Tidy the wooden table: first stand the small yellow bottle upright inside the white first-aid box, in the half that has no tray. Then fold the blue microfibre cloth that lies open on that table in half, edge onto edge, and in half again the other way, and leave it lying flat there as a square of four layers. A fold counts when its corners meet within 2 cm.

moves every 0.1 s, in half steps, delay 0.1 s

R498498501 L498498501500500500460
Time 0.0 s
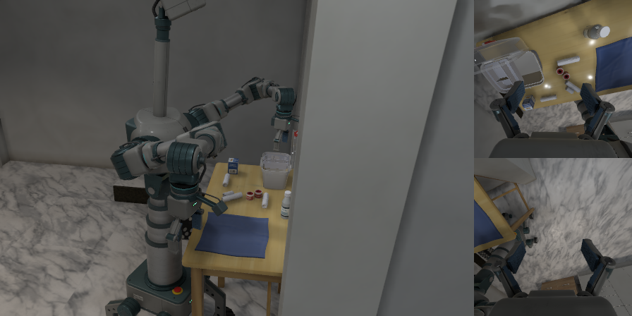C525 R478649444500600500459500409096e485614522 L554667632499600500459500409096e529625707

L498500484499498498460
L501504457498496494460
L505510428499494492462
L506514408498492490500
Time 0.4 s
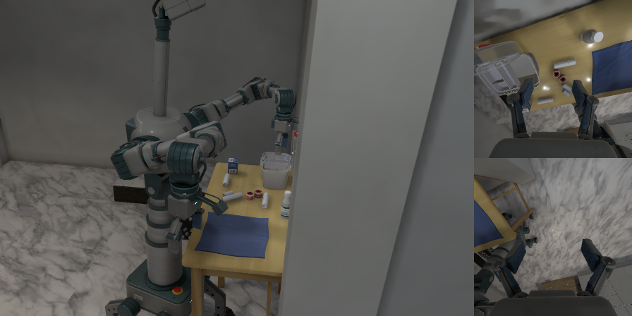C525 R478649445500600500459500409096e485614522 L555668626501600500461500408060e531624704

L507514399495492487500e531478418
L506514395495490487500e529480412
L507514397495490487500e525482407
L509514397495492487500
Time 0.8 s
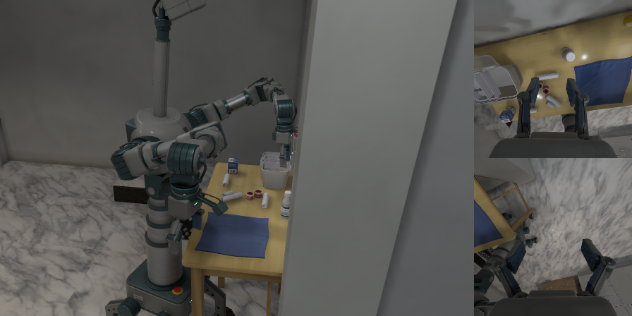C525 R478649444500600500459500409096e485614522 L556672604510600499467502406050e538620687

L509516397495492487500
L509514397494490485500
L507514397494490485500
L507514397495490487500e500500397
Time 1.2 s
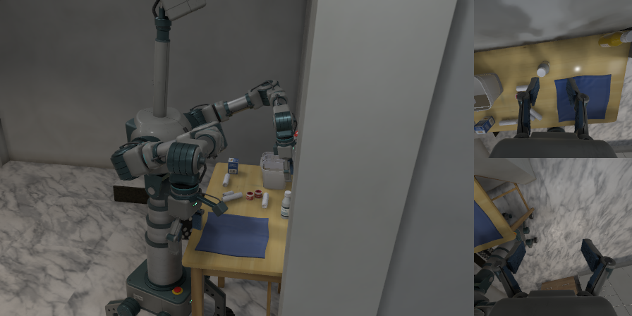C525 R478650444500600500459500409096e485614522 L558676581519598497474503403050e541618666

L509516397495492487500e495504395
L509514398494492485500e490508397
L508514401493490486500e486516399
L510516400493490488500e481524396
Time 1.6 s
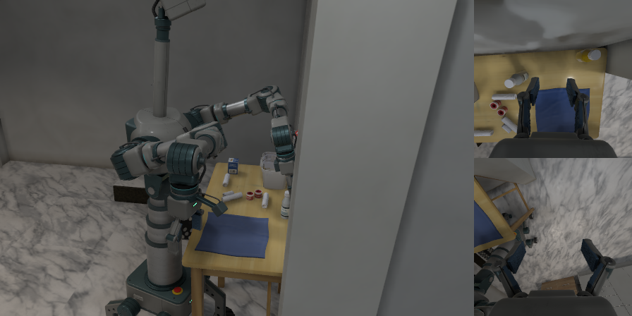C525 R478650444500600500459500409096e485614522 L560680558528596497481502402050e540618643

L510516400495492487500e473528393
L511518402495492487500e466532395
L512522423496494489500
L514528457497496491500
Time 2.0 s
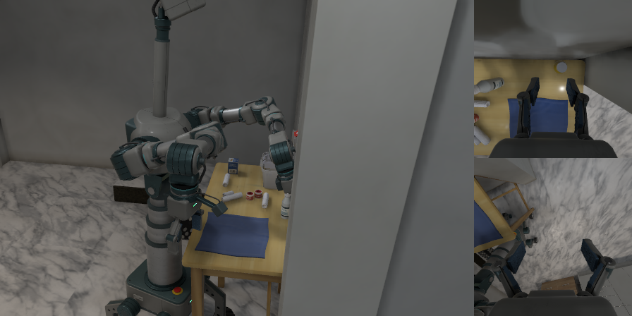C525 R478650444500600500459500409096e485614522 L562685536536593497488501401050e534623621

L511522483
L506508498
hold
L500496504
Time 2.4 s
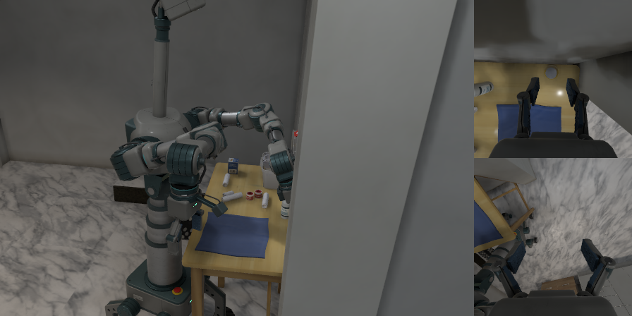C525 R478650444500600500459500409096e485614522 L564689532539592496489501401050e532628614

hold
L503508503
L510524503
L516538503
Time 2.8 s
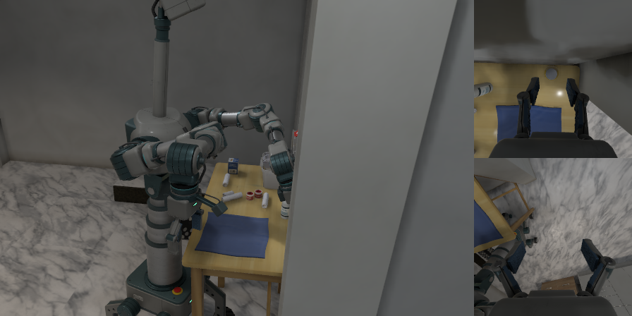C525 R478650444500600500459500409096e485614522 L565691532539592496489500401050e532628614

L518542504
L517540505
L513534506
R497496503 L508522505
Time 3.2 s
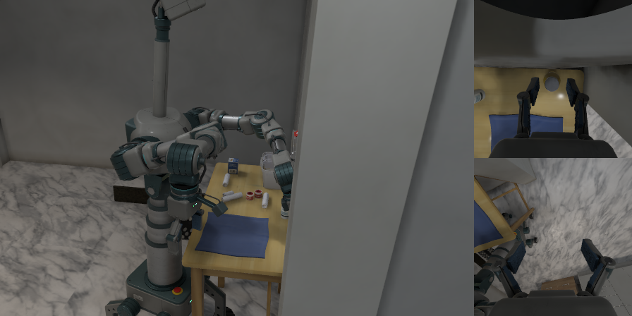C525 R478650444500600500459500409096e485614522 L569700532539592496489500401050e533634613

L503508503
hold
hold
hold
hold
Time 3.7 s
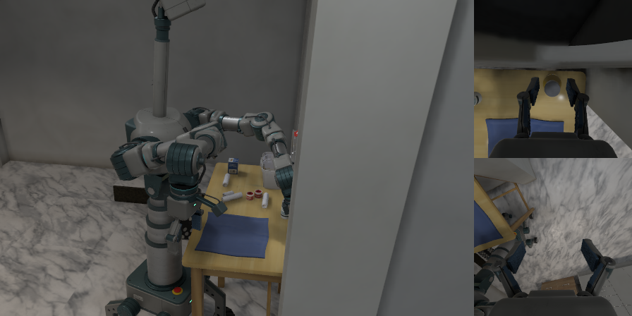C525 R478650444500600500459500409096e485614522 L570703532539592496489500401050e533637613

hold
L498492507
hold
L498494505
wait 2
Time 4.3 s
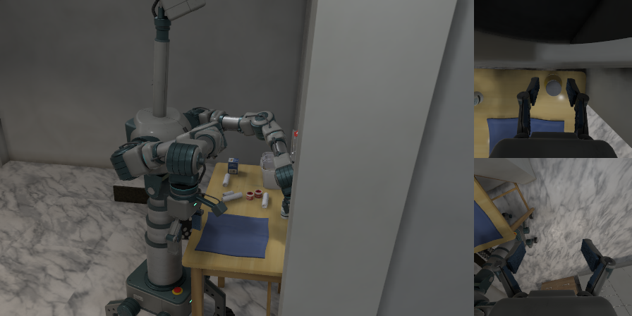C525 R478650444500600500459500409096e485614522 L570702533539592496489500401050e534636613

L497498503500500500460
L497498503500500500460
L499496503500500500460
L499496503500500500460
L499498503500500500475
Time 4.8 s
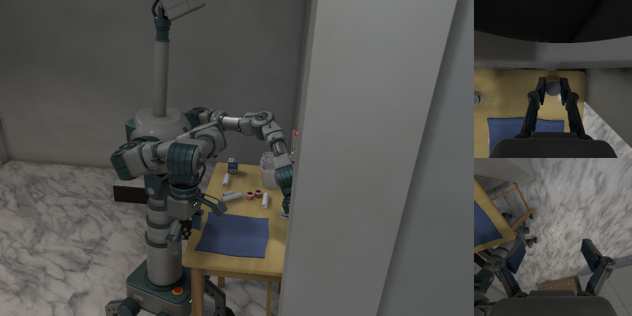C525 R478650444500600500459500409096e485614522 L570702533539592496489500401024e534636613

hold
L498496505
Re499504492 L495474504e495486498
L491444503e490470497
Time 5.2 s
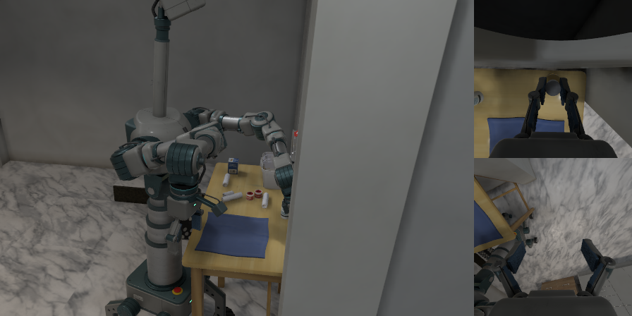C525 R478650444500600500459500409096e485614522 L569702533539592496489501401023e534636613

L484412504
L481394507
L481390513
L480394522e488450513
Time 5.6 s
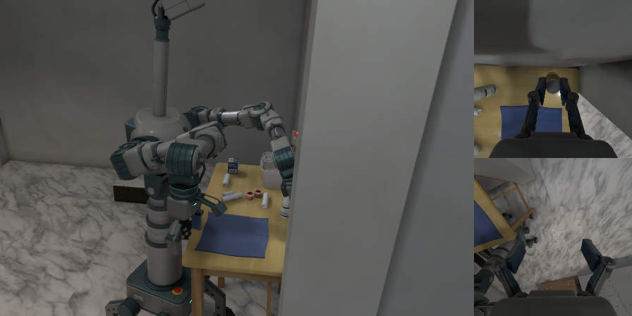C525 R478650444500600500459500409096e485614522 L567683533539592496489500401025e532627615

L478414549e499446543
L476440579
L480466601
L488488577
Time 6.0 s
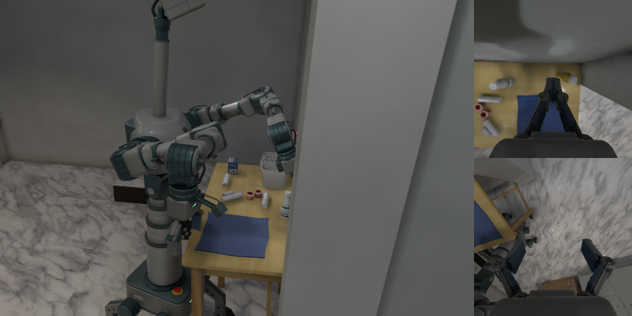C525 R478650444500600500459500409096e485614522 L562667545540592496489500401000e533615626

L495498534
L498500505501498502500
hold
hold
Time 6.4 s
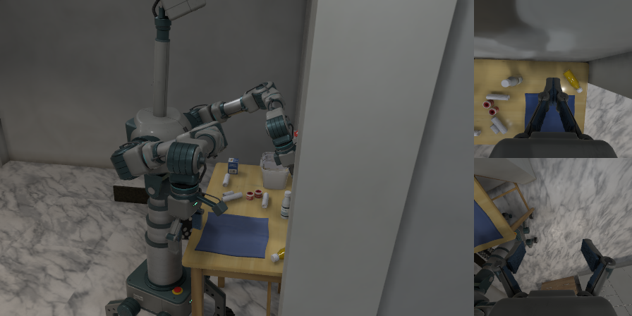C525 R478650444500600500459500409096e485614522 L561667552539592496489500401000e535612635

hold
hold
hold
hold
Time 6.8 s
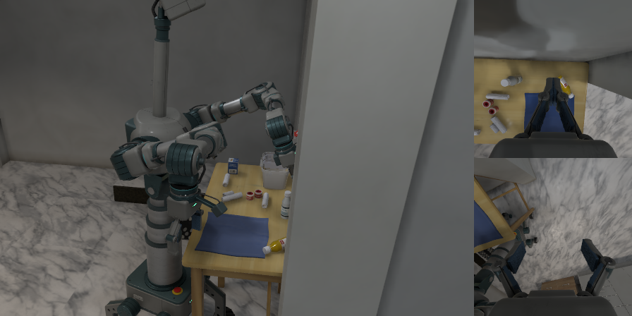C525 R478650444500600500459500409096e485614522 L561667552539592496490500401000e535612635

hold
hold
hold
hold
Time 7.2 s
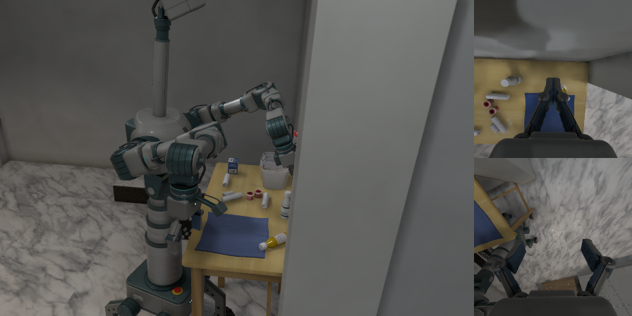C525 R478650444500600500459500409096e485614522 L561667552539592496490500401000e535612635

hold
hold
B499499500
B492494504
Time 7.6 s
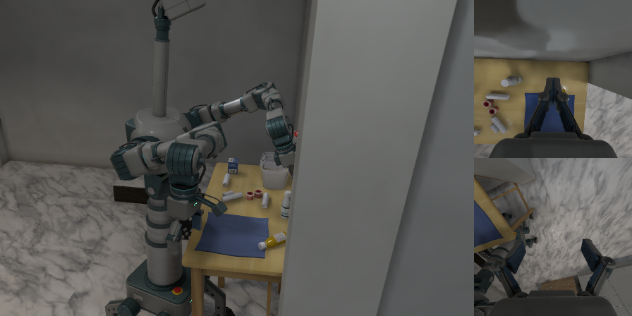C525 R478650444500600500459500409096e485614522 L561667552539592496490500401000e535612635

B480487510
B470480514
B469479514
B477484511
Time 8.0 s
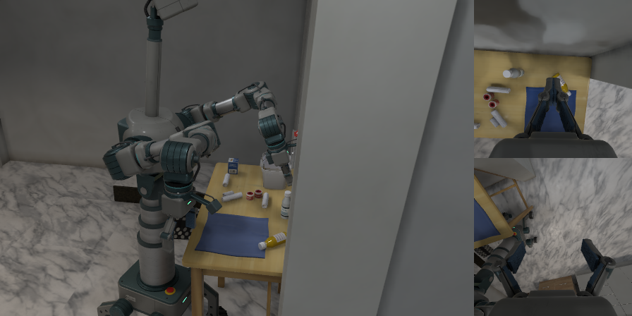C525 R472649445499600500462499408096e478614522 L552667556539592497493500400000e525612636

B489492506
B496491507
B497481515
B495466526
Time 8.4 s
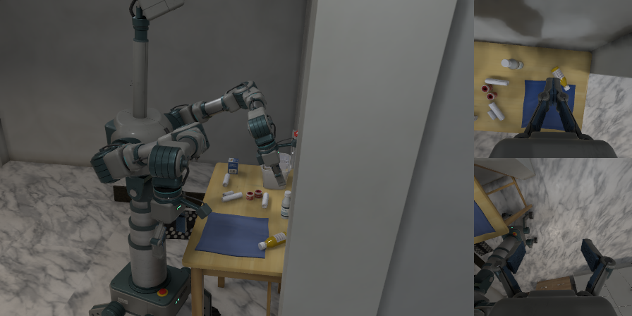C525 R471650442499600500464500407096e473614520 L547668555539592499495500400000e517613636

B494453535
B492444541
B491439544
B491440545
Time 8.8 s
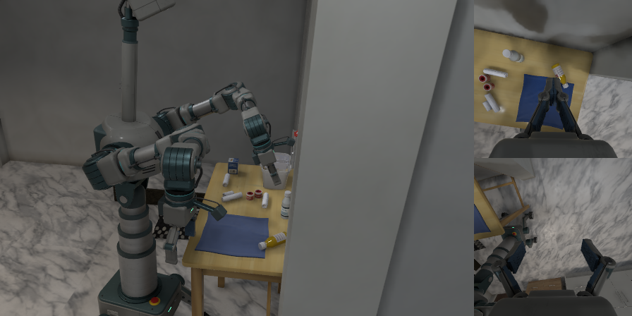C525 R477649432500600499475499403096e472614510 L542667553539592502506500400000e504612629

B492444543
B493452538
B494463530
B496475520
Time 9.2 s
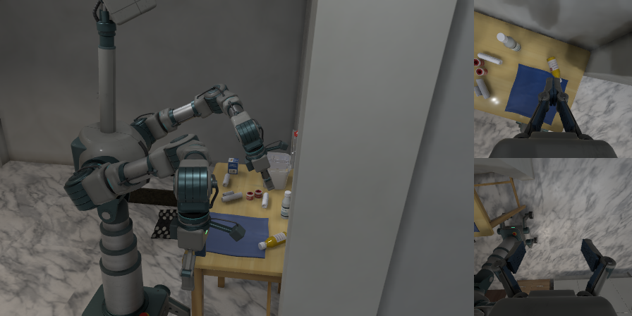C525 R488651416500600501487501401096e472614495 L536667545539592508519501402000e486612618

B498488509
hold
hold
hold
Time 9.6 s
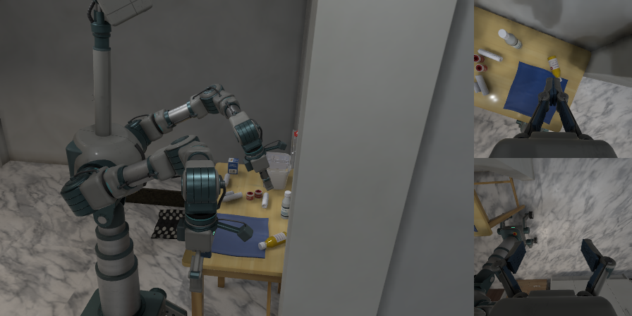C525 R490650417500600500489500401096e473614495 L535667546538592508521500402000e485612619

hold
hold
hold
hold
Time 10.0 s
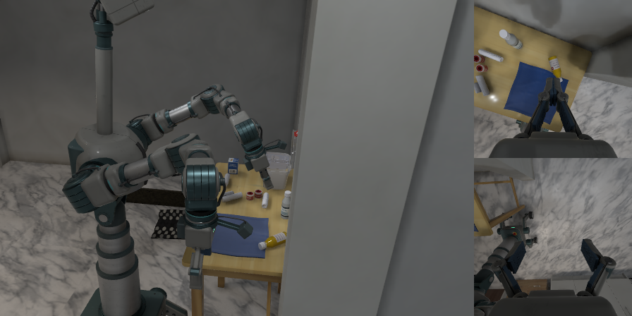C525 R489649417500600500489500401096e472614494 L535667546538592508521500402000e485612617

hold
hold
L498496505 B500500500
R497490503 L497490503e508512497
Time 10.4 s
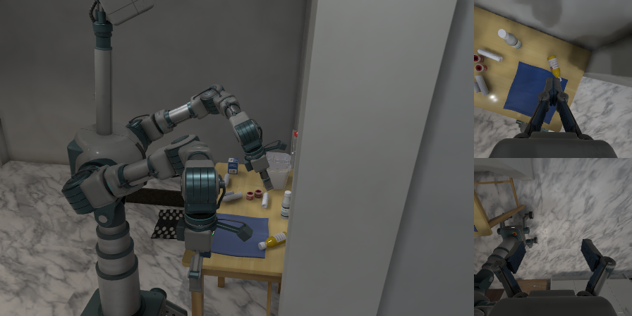C525 R489650417500600500489500401096e472614493 L535667545538592508521500402000e485612616

R496478501e504500492 L496478501e515518499
R496464501e505494490 L496464501e515514499
R497454503e502484489 L497454503e512506498
R495446504e498474488 L497446503e511500494
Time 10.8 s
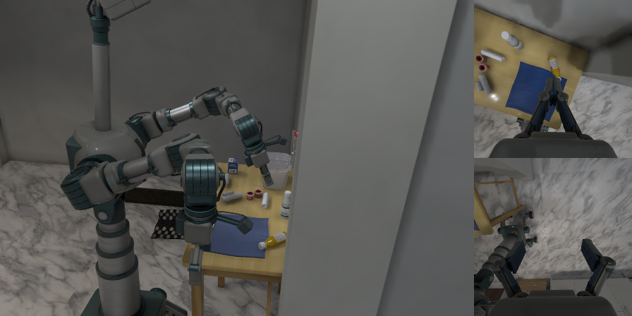C525 R489643417500600500489500401096e473611492 L535660545538592508521500402000e487614617

R496446501e498470488 L499448503e507494491
R499452503e498468490 L499454503e505488492
R499454503e497466492 L499456503e504484492
R497454503e497468492 L497456503e503484490
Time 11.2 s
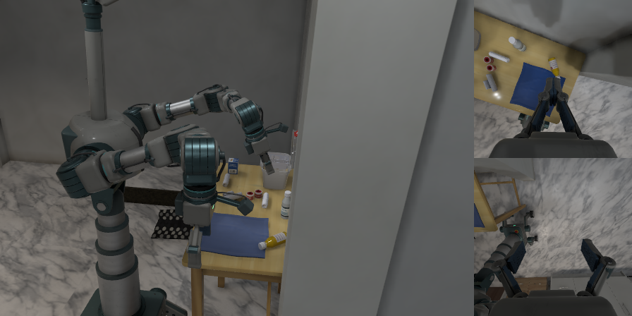C525 R489633417500600500489500401096e472605491 L535650545538592508521500402000e488612617

R497458503e497470492 L497460503e503486490
R499462503e500474494 L499464503e503486490
R499460503e500472494 L499462503e503486490
R499458503e500468494 L499458503e503484490
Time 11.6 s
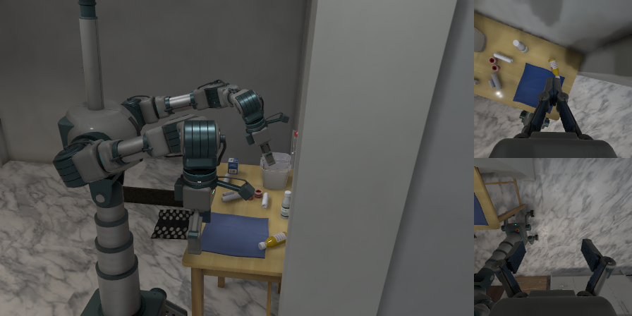C525 R489625417500600500489500401096e471598490 L535642545538592508521500402000e488608616

R497458503e500468494 L497458503e502486489
R497458503e500470494 L497460503e504490488
R497462503e502472493 L497464503e503496486
R499470503e502476495 L499472503e503498486
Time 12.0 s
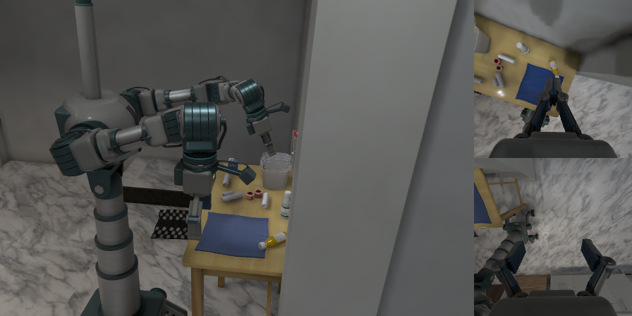C525 R489616417500600500489500401096e471591490 L535634545538592508521500402000e489605615

Re504492494 L499486503e503512486
Le503516490
hold
R497494503
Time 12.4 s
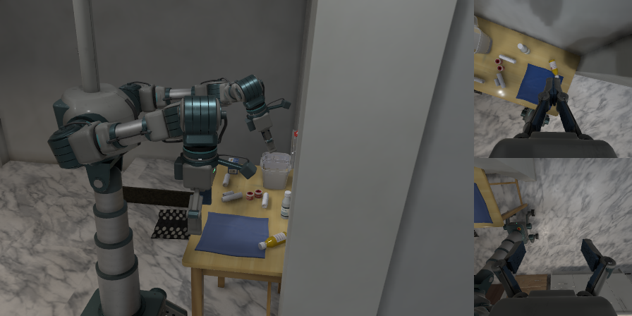C525 R489614417500600500489500401096e472588490 L535631545538592508520500402000e489606614

hold
L497496503500500500540
L496502501505504502500
L496512500510512505500e498486488
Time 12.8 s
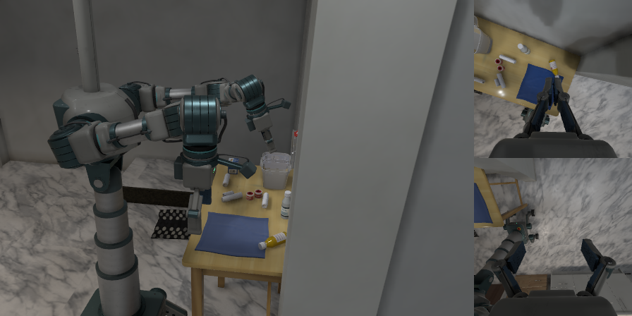C525 R489614417500600500489500401096e472587490 L535632545538592509519502402016e489606613

L495520498515522505500e497476491
L493526498517526506500e497480491
L492528496518528508500e497490486
L492528496520530508500
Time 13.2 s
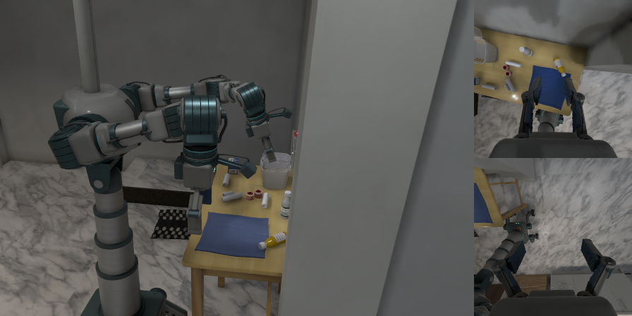C525 R489614417500600500489500401096e472588490 L535637544536592514504513401040e489602612

L492530496521530509500
L492532496521530509500
L492532496520530508500
L492530496520530508500
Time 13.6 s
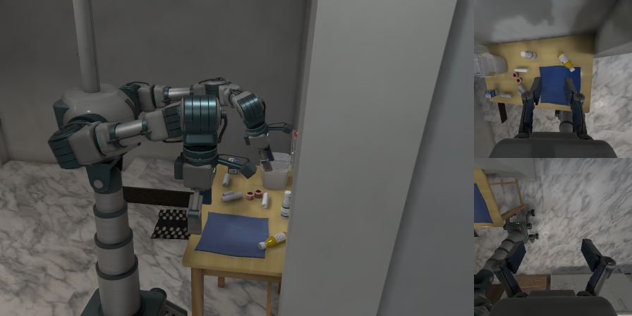C525 R489614417500600500489500401096e472588490 L533646543533592521477529407040e489604608

L493530498521528509500
L493530498521530509500
L494530496520530508500
L494532496520530508500
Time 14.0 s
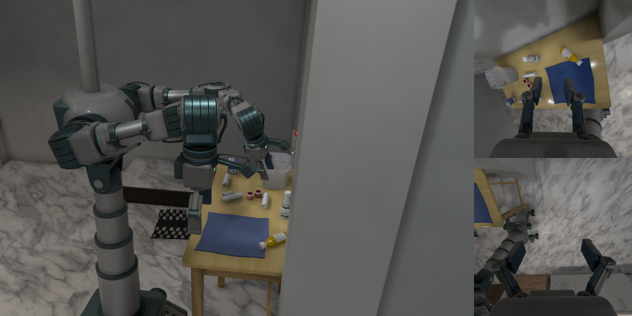C525 R489614417500600500489500401096e472587490 L533652542533591527457539419040e488606604

L492530496520530508500
L492530496522530507500
L494530496522528507500
L494530496521528509500
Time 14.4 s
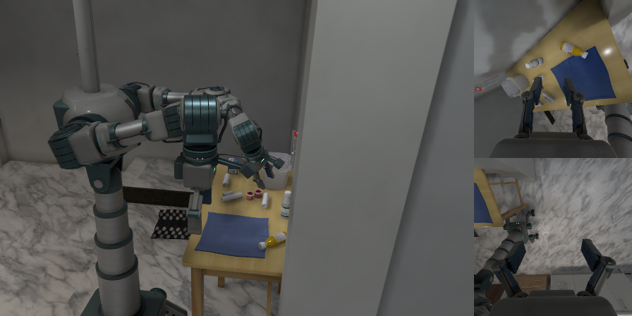C525 R489614417500600500489500401096e472587490 L532660540535588534438548438040e488609600

L492530496521530509500
L492530496520530508500
L495530498520530508500e495506476
L494528496520530508500
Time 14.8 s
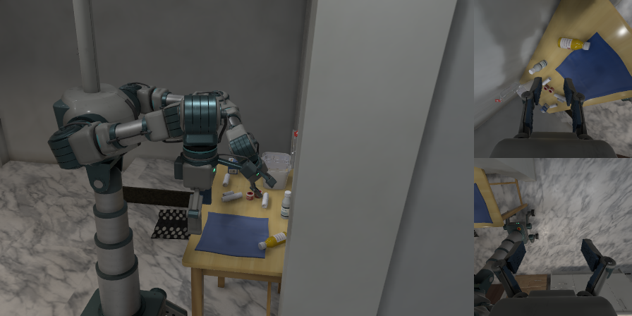C525 R489614417500600500489500401096e472587490 L531667539537584539424552461040e487612595

L492528496520530508500
L492530496521530509500
L494530496521528509500
L494530496520528508500
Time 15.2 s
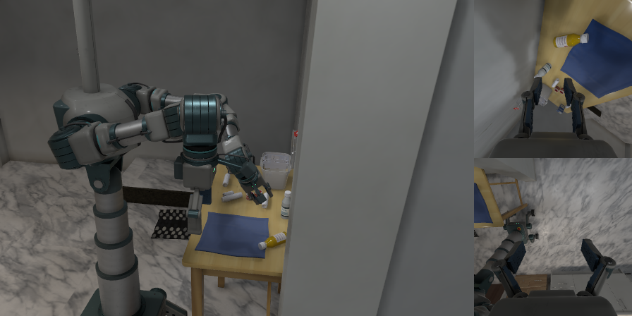C525 R489614417500600500489500401096e472588490 L530675537541580544414550491040e486614590

L494530496520530508500
L495530498520530508500
L492532496521530509500
L494530496521530509500
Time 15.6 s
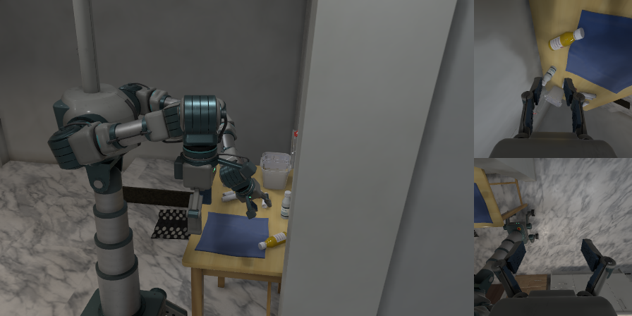C525 R489614417500600500489500401096e472588490 L529682536546576546412544515040e485617587

L494528496520530508500
L494530496520530508500
L495532498520530508500
L495532498520530508500
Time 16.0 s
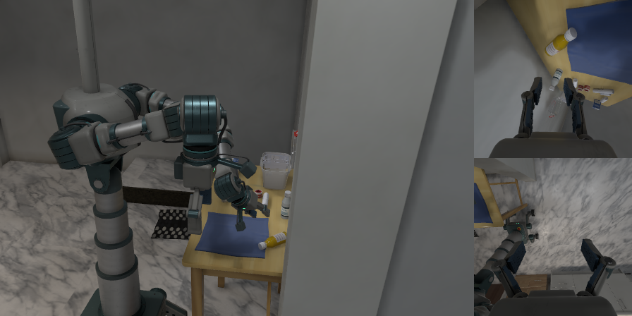C525 R489614417500600500489500401096e472588490 L528689535552572546416534541040e483620584

L495532498520530508500
L497532499521528509500
L497536499521530509500
L498536501520530508500e493538498
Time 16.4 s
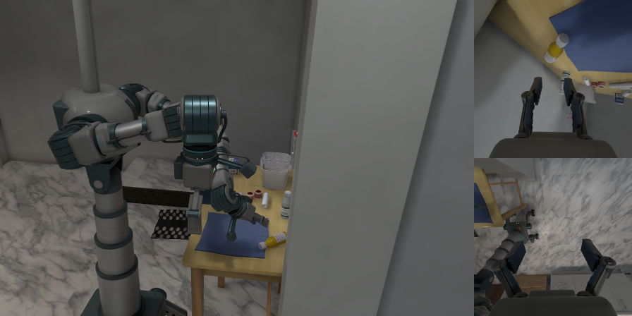C525 R489614417500600500489500401096e472588490 L528697534558568545426520564040e482624581

L500538504520530508500e494546502
L502538506520528508500e492540503
L501534504517524506500e491536499
L501526504513520506500e494534500
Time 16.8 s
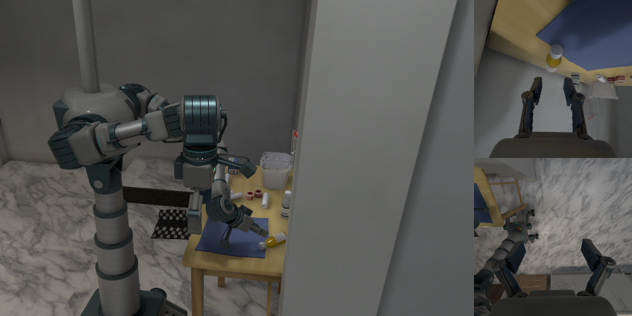C525 R489614417500600500489500401096e472588490 L529706534563565542441505580040e481632582

L500514504508512504500e495524504
hold
hold
hold
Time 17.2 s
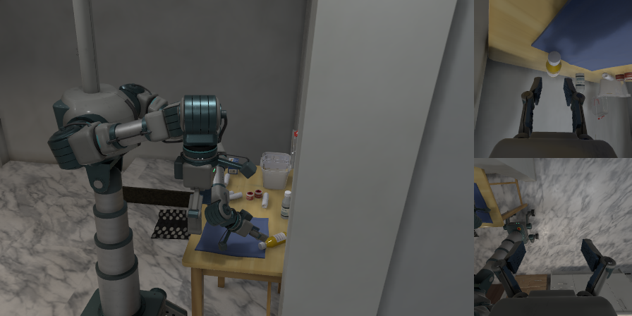C525 R489614417500600500489500401096e472588490 L529709534565564541447500585040e480637583

L505516507
L509536512
L509546514
L509544512e481548494
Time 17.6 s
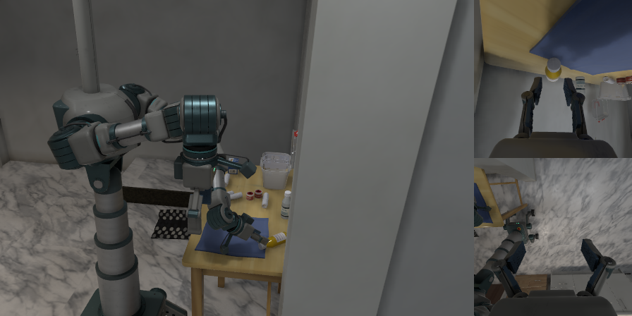C525 R489614417500600500489500401096e472588490 L531715536565564541447500585040e479639582

L505538509e481544494
L503528508
L500512504
hold
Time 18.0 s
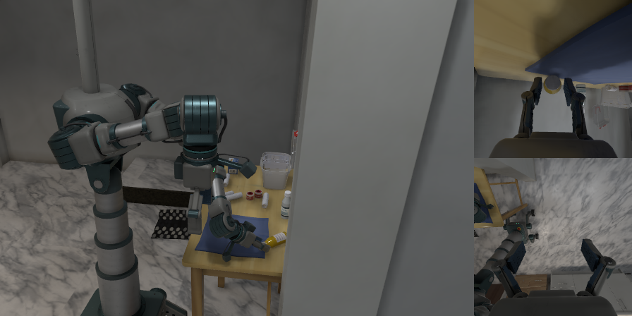C525 R489614417500600500489500401096e472588490 L532723537565564541447500585040e476647582

hold
hold
L498496501500500500460
hold
